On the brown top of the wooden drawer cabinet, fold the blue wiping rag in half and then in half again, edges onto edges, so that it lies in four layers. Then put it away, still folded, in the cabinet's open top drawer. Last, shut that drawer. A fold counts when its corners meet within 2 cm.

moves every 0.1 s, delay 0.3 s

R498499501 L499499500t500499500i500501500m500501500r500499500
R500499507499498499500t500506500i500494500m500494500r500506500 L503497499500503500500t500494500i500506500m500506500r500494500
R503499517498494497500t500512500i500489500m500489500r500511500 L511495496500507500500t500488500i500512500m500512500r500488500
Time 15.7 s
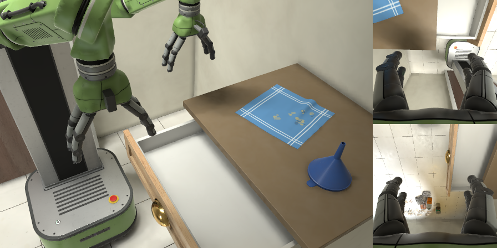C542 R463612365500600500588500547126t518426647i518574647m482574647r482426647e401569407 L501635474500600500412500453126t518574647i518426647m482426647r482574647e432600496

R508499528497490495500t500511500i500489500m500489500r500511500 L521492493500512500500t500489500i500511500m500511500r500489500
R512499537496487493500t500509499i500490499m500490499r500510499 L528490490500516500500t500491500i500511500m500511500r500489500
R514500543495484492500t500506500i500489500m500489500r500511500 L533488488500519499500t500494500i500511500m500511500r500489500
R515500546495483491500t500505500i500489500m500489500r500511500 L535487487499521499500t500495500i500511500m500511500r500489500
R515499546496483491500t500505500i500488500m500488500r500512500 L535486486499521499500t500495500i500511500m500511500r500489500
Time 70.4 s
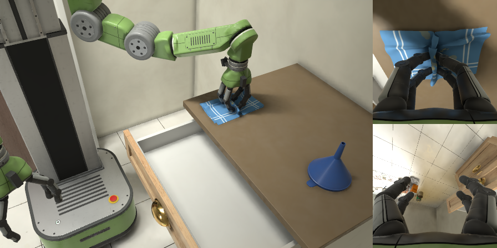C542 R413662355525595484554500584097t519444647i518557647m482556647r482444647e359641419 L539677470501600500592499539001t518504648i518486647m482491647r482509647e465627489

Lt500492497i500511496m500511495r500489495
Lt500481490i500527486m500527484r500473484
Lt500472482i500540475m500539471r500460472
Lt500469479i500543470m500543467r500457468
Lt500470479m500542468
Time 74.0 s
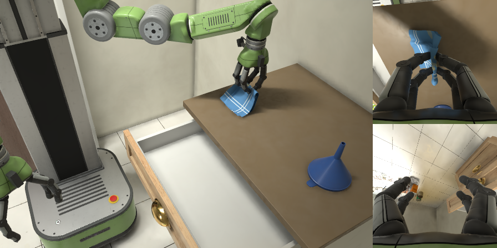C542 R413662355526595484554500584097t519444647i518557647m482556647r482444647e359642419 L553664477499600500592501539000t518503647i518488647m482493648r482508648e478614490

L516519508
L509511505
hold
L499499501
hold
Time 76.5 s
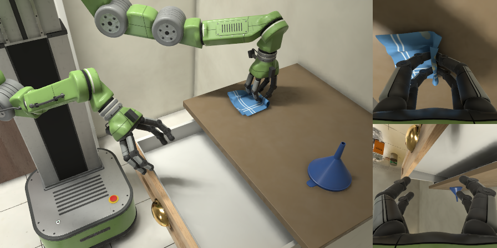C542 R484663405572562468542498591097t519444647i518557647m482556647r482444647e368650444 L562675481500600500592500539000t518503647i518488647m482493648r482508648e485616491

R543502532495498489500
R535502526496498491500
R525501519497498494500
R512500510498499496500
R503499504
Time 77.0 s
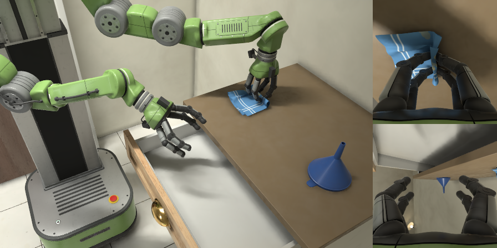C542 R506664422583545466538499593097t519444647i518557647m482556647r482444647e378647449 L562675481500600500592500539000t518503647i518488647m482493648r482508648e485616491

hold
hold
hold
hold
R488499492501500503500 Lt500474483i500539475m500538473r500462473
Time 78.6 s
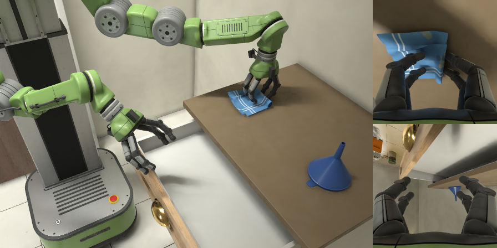C542 R475664399568566469542498591097t519444647i518557647m482556647r482444647e364651442 L562674480500600500592500539037t518527646i518474646m482474646r482526646e485615491

R453497466506503511500 L493493498501471500500
R454497466505503511500 L493494497500467500500
R453498465505503511500 L492496497500465500500
R453498465505503511500 L492496497500464500500
R453497465505503511500 L492496497500464500500
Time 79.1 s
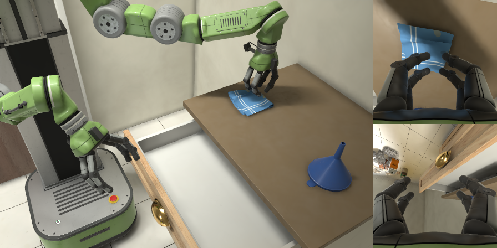C542 R452663382554580474547497588097t519444647i518557647m482556647r482444647e361649435 L560667479501600500575499566031t518525646i518477646m482477646r482523646e484615490

R453497465505503511500 L491496497500464500500
R453497465505503512500 L491497497500464500500
R455497467505503511500 L492496496500464500500
R462497472504503509500 L492496496500465501500
R472498480503502507500 L492497497500467501500
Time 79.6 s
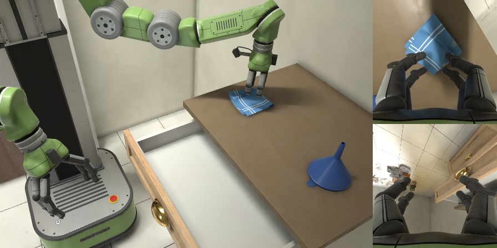C542 R425663363535592481551498586097t519444647i518557647m482556647r482444647e359645425 L556665477501600501515499599036t518526646i518474647m482475646r482526646e481619490

R485498489 L493497498500473500500
R494498496 L495498499500481500500
R498499500 L497498500499490500500
hold
hold
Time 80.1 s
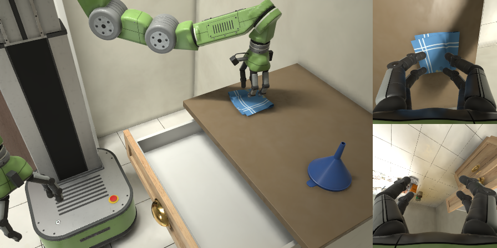C542 R413662355526595484553499585097t519444647i518557647m482556647r482444647e359641419 L553664476500600501464499593036t518526646i518474647m482475646r482526646e480621489

hold
L501511501500498500500
L504523502500496500500
L505526502500496500500
L504520501500497499500
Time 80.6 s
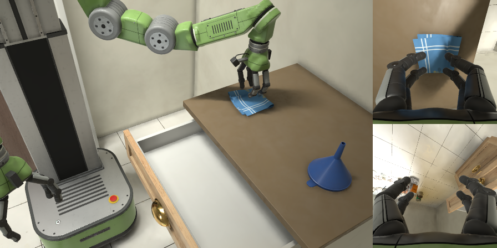C542 R413662355526595484554500584097t519444647i518557647m482556647r482444647e359641419 L553665476500600500460500592036t518526646i518474647m482475646r482526646e480622489

L501515501
L499511500
L498506500
L498502500
hold
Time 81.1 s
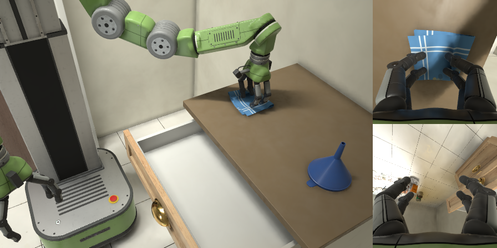C542 R413662355526595484554500584097t519444647i518557647m482556647r482444647e359641419 L555676476500600500456500590036t518526646i518474647m482475646r482526646e480627489

Lt500498500i500502500m500502500r500498500
Lt500496500i500505500m500504500r500496500
Lm500504500
Lt500496500i500504500m500504500r500496500
Lt500496500i500504500m500504500r500496500
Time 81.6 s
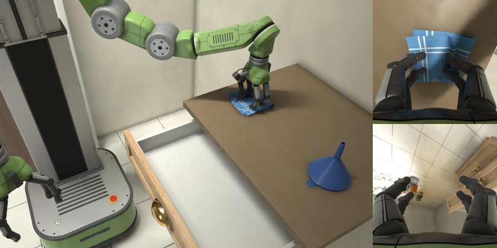C542 R413662355526595484554500584097t519444647i518557647m482556647r482444647e359641419 L555677476500600500456500590033t518525646i518476646m482476646r482525646e480627489

Lt500496500i500504500m500504500r500496500
Lt500496500i500504500m500504500r500496500
Lt500496500i500504500m500504500r500496500
Lt500496500i500504500m500504500r500496500
Lt500496500i500504500m500504500r500496500
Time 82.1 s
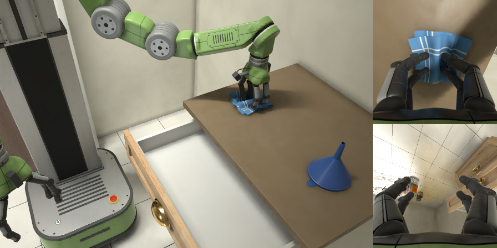C542 R413662355526595484554500584097t519444647i518557647m482556647r482444647e359641419 L555677476500600500456500590020t518518646i518482646m482482646r482519646e480627489

Lt500496500i500504500m500504500r500496500
Lt500496500i500504500m500504500r500496500
Lt500496500i500504500m500504500r500496500
Lt500496500i500505500m500505500r500496500
Lt500495500i500505500m500505500r500496500
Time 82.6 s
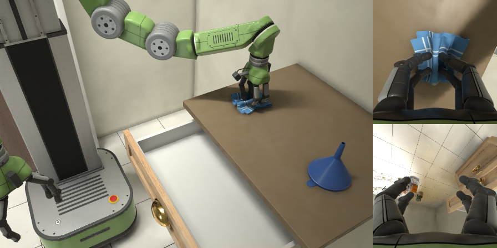C542 R413662355526595484554500584097t519444647i518557647m482556647r482444647e359641419 L555677476500600500456500590011t518513646i518487646m482486646r482514646e480627489

Lt500495500i500506500m500506500r500495500
Lt500494500i500507499m500507499r500495500
Lt500499500i500503499m500508499r500494500
Lt500497499i500505498m500504498r500497499
Lt500486493i500521490m500520490r500481491
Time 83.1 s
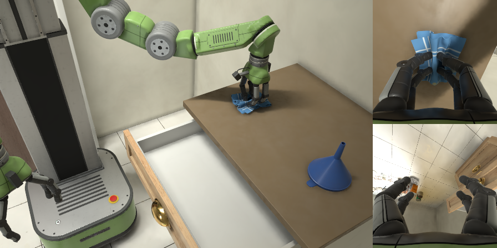C542 R413662355526595484554500584097t519444647i518557647m482556647r482444647e359641419 L555676476500600500456500590005t518509648i518488648m482489648r482512648e480627489

Lt500475486i500536479m500533479r500467479
Lt500469480i500544469m500541470r500458470
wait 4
L498500501
L498494501
L498488501i500542470
L499483500
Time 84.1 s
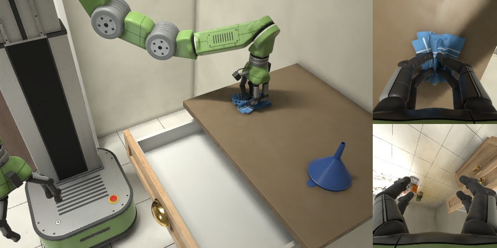C542 R413662355526595484554500584097t519444647i518557647m482556647r482444647e359641419 L555676476500600500456500590001t518508647i518491647m482492646r482509647e480627489

L499481500
L498481500
L498483501
L499489501
L499495501
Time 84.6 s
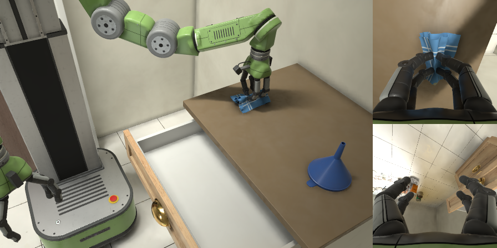C542 R413662355526595484554500584097t519444647i518557647m482556647r482444647e359641419 L555668476500600500456500590001t518508647i518491647m482492646r482509647e481624489

hold
hold
hold
hold
hold
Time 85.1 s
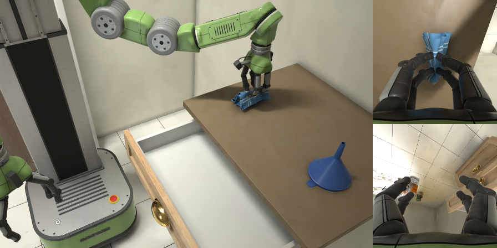C542 R413662355526595484554500584097t519444647i518557647m482556647r482444647e359641419 L555666476500600500456500590001t518508647i518491647m482492646r482509647e481623489

hold
L488492492
L477486483
L468485475
L463489470
L458494467
L456497465500499501500
L455499465
